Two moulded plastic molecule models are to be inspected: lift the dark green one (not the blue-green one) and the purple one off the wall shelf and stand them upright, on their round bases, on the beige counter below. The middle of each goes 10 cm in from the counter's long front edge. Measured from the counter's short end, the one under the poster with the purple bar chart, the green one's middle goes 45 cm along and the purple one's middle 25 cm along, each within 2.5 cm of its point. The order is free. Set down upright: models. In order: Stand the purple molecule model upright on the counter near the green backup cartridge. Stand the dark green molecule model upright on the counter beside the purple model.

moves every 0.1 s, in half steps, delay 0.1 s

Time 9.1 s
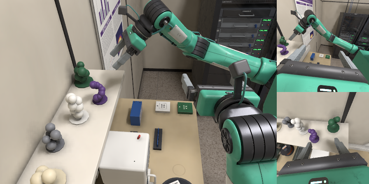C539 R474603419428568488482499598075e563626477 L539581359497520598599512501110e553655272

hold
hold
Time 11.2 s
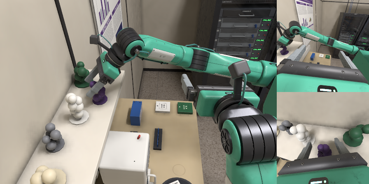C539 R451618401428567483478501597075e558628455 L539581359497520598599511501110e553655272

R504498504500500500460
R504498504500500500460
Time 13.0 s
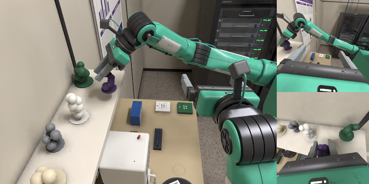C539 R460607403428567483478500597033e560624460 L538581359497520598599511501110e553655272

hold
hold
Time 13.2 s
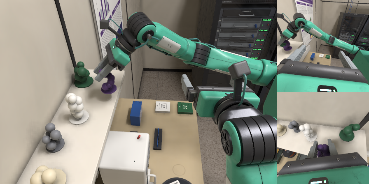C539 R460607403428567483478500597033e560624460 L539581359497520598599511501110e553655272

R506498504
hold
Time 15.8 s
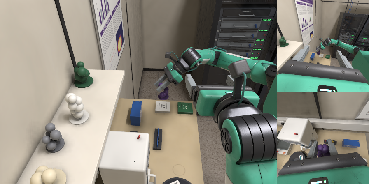C539 R519679467427567488484500599033e613678537 L539581360497520598599511501091e553655272

R539588557500502500500 L486504514498492500500
R539590553 L464510530498486498500
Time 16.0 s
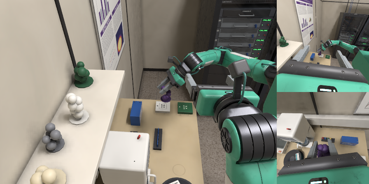C539 R523689473427567488485500599033e624679541 L536582362493521598599511504091e553655272

R541592549e594488527 L443514545496478494500
R543594547 L425520557496472492500
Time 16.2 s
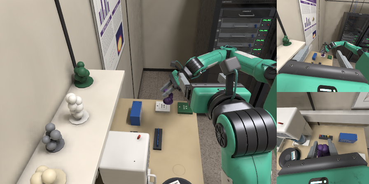C539 R526697477427567488485500599033e634678544 L531583366488522597599509510091e552654274

R545594545500502500500 L417522563496468494500
R547594543 L415526565494466494500
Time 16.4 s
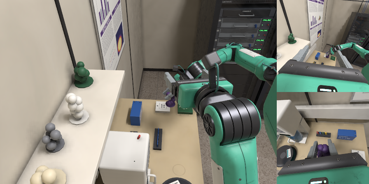C539 R531707482427567489485501599033e644676546 L522586373478524595598507521091e550652276

R551594539 L413524563494464492500
R554592537 L413526563494464492500
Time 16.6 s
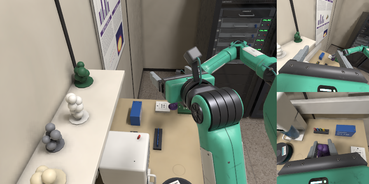C539 R536717487427567489486501599033e651672548 L512589380467528590594505533091e548650280

R556594535 L411524563494466494500
R554592535 L413526563494466494500
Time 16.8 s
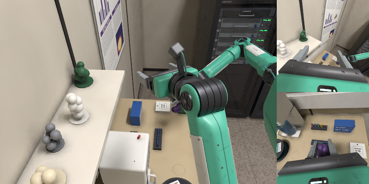C539 R541728490427567489486500599033e656669548 L503591387457531585590503544091e546647285

R554594535 L413526563496464494500
R552590531 L417524561496466494500
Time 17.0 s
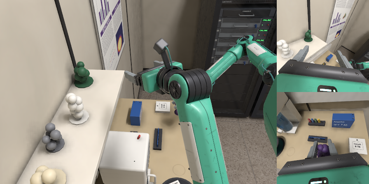C539 R548741495427567489486501599033e660667548 L491595396445534577582502558091e544644291

R538568521 L437518545496474494500
R522544510e516530494 L460510529498482496500
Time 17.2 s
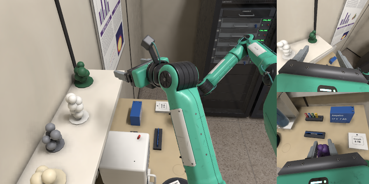C539 R551747498427567489485501599033e661667548 L485597401440536571577501564091e542641297

R514532502e522548490 L470506518498486498500
R516532504e526550488 L472506516498486498500
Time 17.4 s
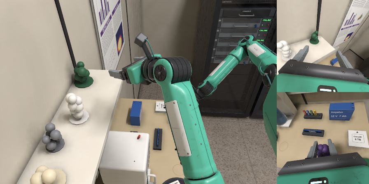C539 R552751498427567489486501599033e664671547 L481598403437538568574501568091e542640300

R514532506e526542490 L472506518498488498500
R512542506e524554484 L462510529498484498500
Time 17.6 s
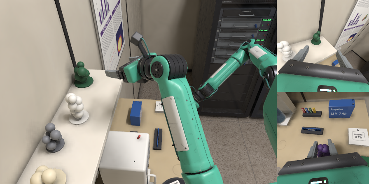C539 R553753498427567489485501599033e666675546 L479599405435538566571501570091e541638304

R510564504e528584472 L437520545498474496500
R508574502e530594464 L425524557496470494500
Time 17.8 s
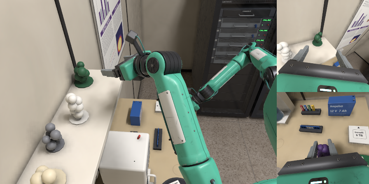C539 R555763499427567489486501599033e670684544 L470602412429541557563500578091e540636311

R504562500e522580466 L425522557494470494500
R504546498e514558472 L435518545496472494500
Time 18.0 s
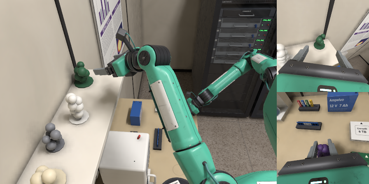C539 R554768500427567489485501599033e673692540 L463603417425543550556500583091e540633321

R504532496e508540480 L454512529498478496500
R504518496e502526486 L472506514498486498500
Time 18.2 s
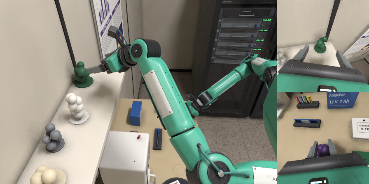C539 R555772500427567489486501599033e674697538 L458605421422546544549500587091e540631328

R504506494 L490500502
R502500496
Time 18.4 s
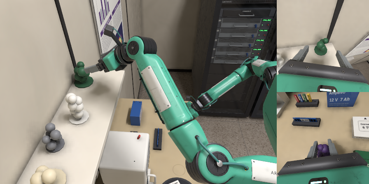C539 R555773499427567489486500599033e675698537 L456606422421546541547501588091e541630331

hold
hold
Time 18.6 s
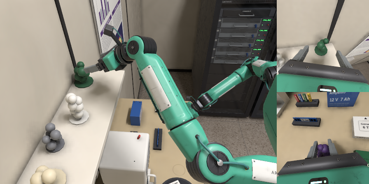C539 R555773499427567489486500599033e675699537 L456605421421546541547501588091e541630331

hold
hold
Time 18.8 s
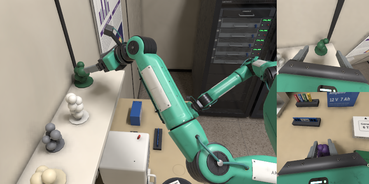C539 R555773499427567489486501599033e675698537 L456606422421546541547501588091e541630331

L504498496
hold
hold
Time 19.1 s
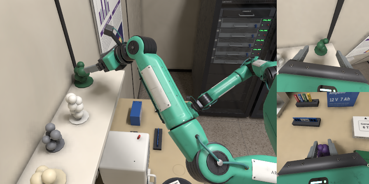C539 R555773499427567489486501599033e675698537 L456606422421546541547501588091e541630331

hold
R502498498500500500540 L490514502
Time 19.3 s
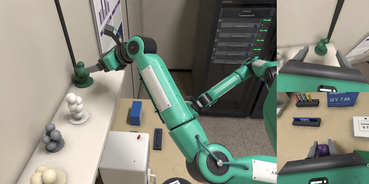C539 R555773499427567489486500599033e675698537 L456606422421546541547501588091e541630331

R502498498500500500540 L476532510
R502498498500500500540 L462550517
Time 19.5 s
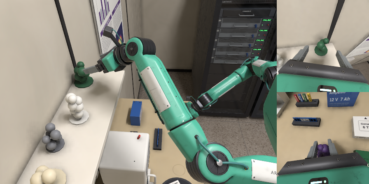C539 R555773499427567489486501599054e674698537 L453609423421546541547501588091e540631333

R504496498500500500523 L454556521
R512480500e510490502 L452548521
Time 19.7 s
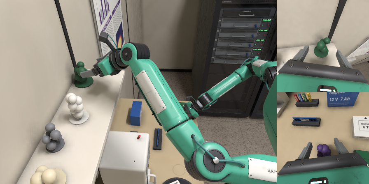C539 R555773499427567489486501599077e675698537 L448616426422546541547501588091e540634336

R522460502e522480504 L458530517502500502500
R530438502e532468506 L468520516
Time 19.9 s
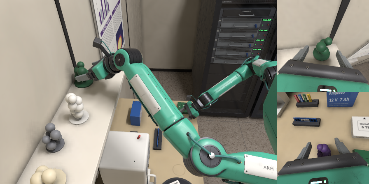C539 R557769500427567489486501599077e677696537 L442620428421546541547500588091e540635341

R532424500e536460508 L478514512
R530408500e538460505 L488506504
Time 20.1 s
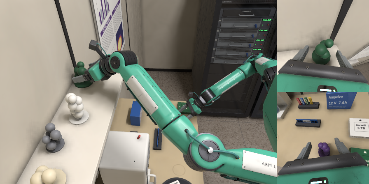C539 R561759501427567489486501599077e682691538 L439622431421546542547500588091e541635345

R526402500e536454506
R522404500e532458504
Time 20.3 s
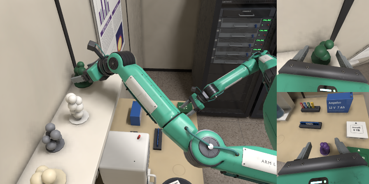C539 R563751501427567489486501599077e687686538 L439622430421545542547500588091e541635345

R518410500e532472498
R514430500e528494490
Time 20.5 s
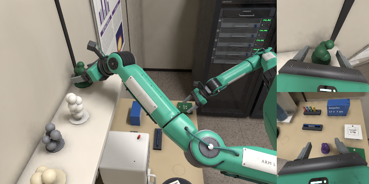C539 R565742501427568489486501599077e691683538 L439622430421545542547500588091e541635345

R510452500e520508488
R506474500e510510492
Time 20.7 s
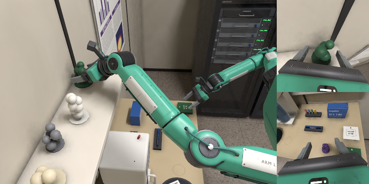C539 R566736501427567489486501599077e693684536 L439622430421545542547500588091e541635345

hold
hold
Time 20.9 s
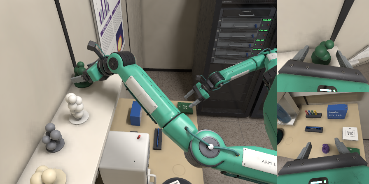C539 R566735501427567489486501599077e694684536 L439622430421545542547500588091e541635345

hold
hold
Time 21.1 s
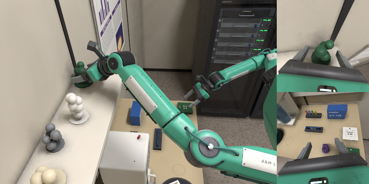C539 R566735501427567489486501599077e694685536 L439622430421545542547500588091e541635345

hold
R502498496
R500498492 L504496494
L504496492
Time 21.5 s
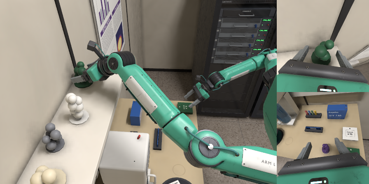C539 R566736501427567489486501599077e694685536 L439622430421545542547500588091e541635345

R500496496
hold
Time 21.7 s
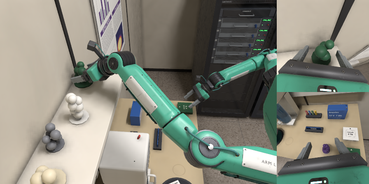C539 R566735501427567489486501599077e694685536 L439622430421545542547500588091e541635345

hold
L504498498500500500460
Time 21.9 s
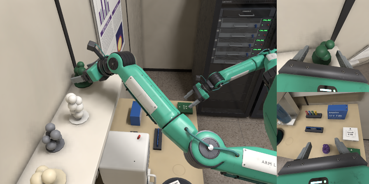C539 R566735501427567489486501599077e693685536 L439622430421545542547500588091e541635345

L504498498500500500460
L504498496500500500460
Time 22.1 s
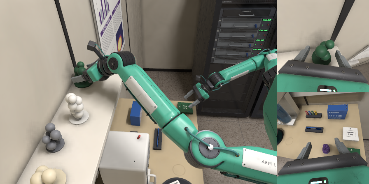C539 R566735501427567489486501599077e693685536 L439622430421545542547500588064e541635345

L504498494500500500460
L504498494500500500490
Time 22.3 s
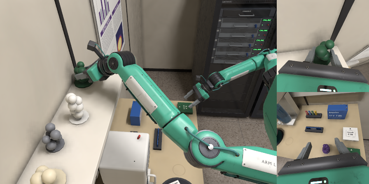C539 R566735501427567489486501599077e693685536 L439622430421546542547500588045e541635345

L504498496500500500490
L504498496500500500490
L506484496
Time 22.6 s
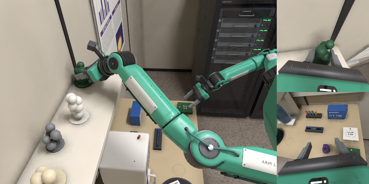C539 R566735501427567489486501599077e693685536 L439622430421546542547500588045e541635345

L508466494
L522454486
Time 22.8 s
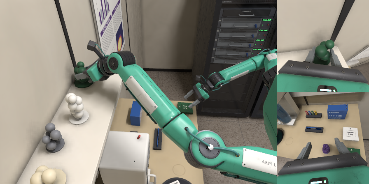C539 R566735501427567489486501599077e693685536 L439620430421546541547500588045e542633346

L538452479
L540462475
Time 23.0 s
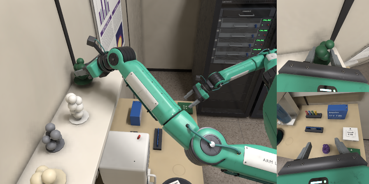C539 R566736501427567489486501599077e694685536 L442615429421546541547500588045e542631342

L534476478
L522488486
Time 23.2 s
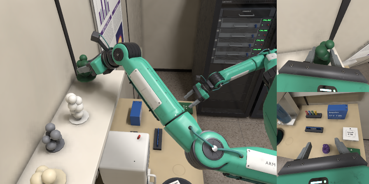C539 R566735501427567489486501599077e694685536 L446611426421546541547500588045e541631339

hold
hold
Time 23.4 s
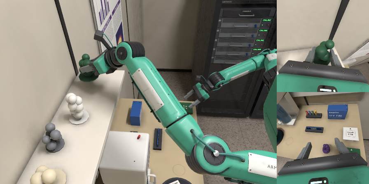C539 R566735500427567489486501599077e693685536 L447611425421546542547500588045e541631338

L504498498
hold
